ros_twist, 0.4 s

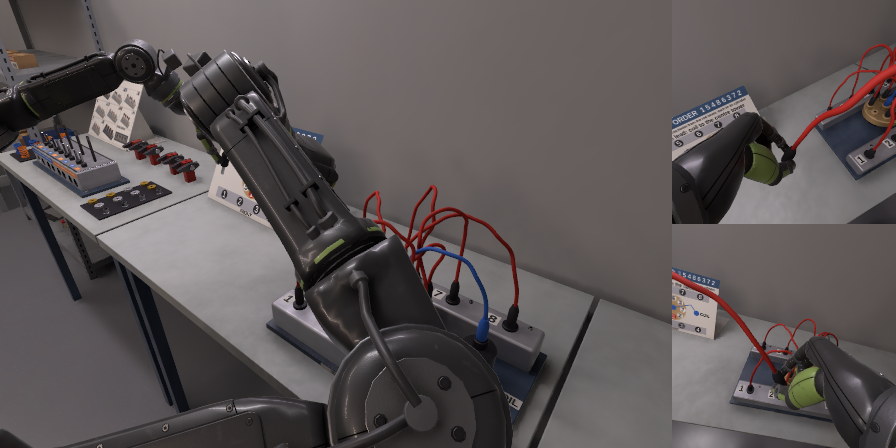R 485 -104 349, 10 37 -92, 98 -19 3, 4, tips 16 33 124, 16 59 126, 7 45 63, -10 43 56, -22 42 51. L 581 191 320, -8 -34 -94, -99 9 5, 4, tips 15 -33 124, 16 -59 125, 7 -45 62, -10 -43 56, -22 -41 51. Base. Camera 146 -484 602, 65 57 -50, 65 -76 -2

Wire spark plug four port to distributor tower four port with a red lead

right_twist: {linear: {x: 0.037, y: -0.123, z: 0.029}, angular: {x: 0.36, y: -0.04, z: -0.04}}
right_gripper: {position: 0.000}
right_thumb: {thumb_x: 0.000, thumb_y: 0.000, thumb_z: 0.000}
right_index: {index_x: 0.000, index_y: 0.000, index_z: 0.000}
right_middle: {middle_x: 0.000, middle_y: 0.000, middle_z: 0.000}
right_ring: {ring_x: 0.000, ring_y: 0.000, ring_z: 0.000}
right_little: {little_x: 0.000, little_y: 0.000, little_z: 0.000}
left_twist: {linear: {x: 0.063, y: -0.177, z: 0.032}, angular: {x: -0.33, y: 0.01, z: -0.04}}
left_gripper: {position: 0.000}
left_thumb: {thumb_x: 0.004, thumb_y: 0.000, thumb_z: 0.000}
left_index: {index_x: 0.000, index_y: 0.000, index_z: 0.000}
left_middle: {middle_x: 0.000, middle_y: 0.000, middle_z: 0.000}
left_ring: {ring_x: 0.000, ring_y: 0.000, ring_z: 0.000}
left_little: {little_x: 0.000, little_y: 0.000, little_z: 0.000}
cmd_vel: {linear: {x: 0.000, y: 0.000}, angular: {z: 0.000}}
